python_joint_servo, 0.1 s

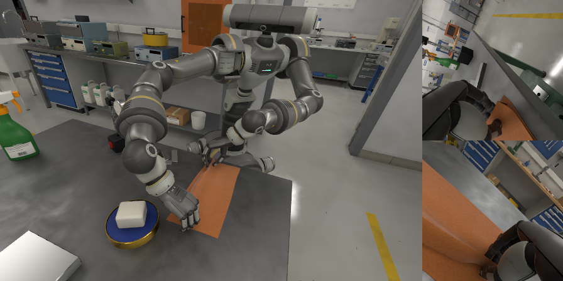R joints 109 68 -109 56 141 -58 -78, 648 -511 14, 1 1 -100, 69 73 1, 7, tips 13 29 104, 17 49 105, 3 49 105, -10 44 102, -24 46 92. L joints 91 -19 -87 65 89 -51 -64, 474 -357 15, 25 -28 -93, 68 73 -4, 1, tips 14 -36 100, 17 -49 103, 3 -52 104, -11 -53 102, -23 -55 92. Torso joints 182. Camera 953 -603 453, -76 37 -53, 40 91 6
right.servo_j([1.898, 1.182, -1.898, 0.969, 2.455, -1.008, -1.361])
right.gripper.move(0.007)
right.move_thumb(0.013, 0.029, 0.104)
right.move_index(0.017, 0.049, 0.105)
right.move_middle(0.003, 0.049, 0.105)
right.move_ring(-0.010, 0.044, 0.102)
right.move_little(-0.024, 0.046, 0.092)
left.servo_j([1.581, -0.334, -1.517, 1.136, 1.560, -0.889, -1.120])
left.gripper.move(0.001)
left.move_thumb(0.014, -0.036, 0.100)
left.move_index(0.017, -0.049, 0.103)
left.move_middle(0.003, -0.052, 0.104)
left.move_ring(-0.011, -0.053, 0.102)
left.move_little(-0.023, -0.055, 0.092)
torso.move(0.182)

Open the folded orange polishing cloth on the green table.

right.servo_j([1.897, 1.182, -1.897, 0.968, 2.455, -1.007, -1.362])
right.move_thumb(0.013, 0.030, 0.104)
left.servo_j([1.581, -0.326, -1.514, 1.142, 1.562, -0.892, -1.124])
left.gripper.move(0.021)
left.move_thumb(0.012, -0.019, 0.105)
left.move_index(0.017, -0.058, 0.106)
left.move_middle(0.003, -0.058, 0.105)
left.move_ring(-0.011, -0.058, 0.102)
left.move_little(-0.023, -0.060, 0.092)
